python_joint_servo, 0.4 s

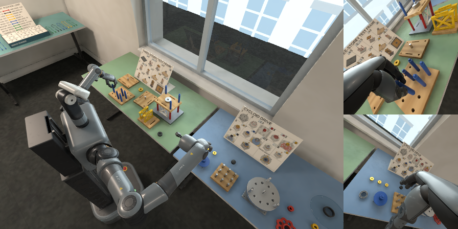R joints 69 108 -66 106 -83 54 -162, 539 -360 305, 0 0 -100, 100 0 0, 96, tips 17 -13 122, 29 106 123, 6 107 125, -18 107 121. L joints -25 42 48 113 75 -85 -32, 338 584 143, 0 0 -100, -97 25 0, 7, tips 17 -34 124, 24 -58 124, 6 -57 125, -13 -42 57. Torso joints 591. Base. Camera 140 -670 1207, 35 52 -78, 85 -52 3
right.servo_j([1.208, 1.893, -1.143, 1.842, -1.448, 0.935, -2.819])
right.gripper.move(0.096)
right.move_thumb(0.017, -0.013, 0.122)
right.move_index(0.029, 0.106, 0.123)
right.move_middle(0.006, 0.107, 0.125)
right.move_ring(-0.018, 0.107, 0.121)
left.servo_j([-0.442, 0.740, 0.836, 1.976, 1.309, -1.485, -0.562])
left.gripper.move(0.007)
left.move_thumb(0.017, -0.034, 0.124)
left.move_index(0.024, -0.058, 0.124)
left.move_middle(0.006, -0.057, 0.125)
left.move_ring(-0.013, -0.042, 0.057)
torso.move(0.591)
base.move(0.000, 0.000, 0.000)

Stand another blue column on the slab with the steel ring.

right.servo_j([1.209, 1.895, -1.143, 1.844, -1.448, 0.935, -2.818])
left.servo_j([-0.407, 0.809, 0.867, 2.030, 1.364, -1.556, -0.479])
left.gripper.move(0.000)
left.move_thumb(0.017, -0.047, 0.120)
left.move_index(0.024, -0.054, 0.123)
left.move_middle(0.006, -0.049, 0.121)
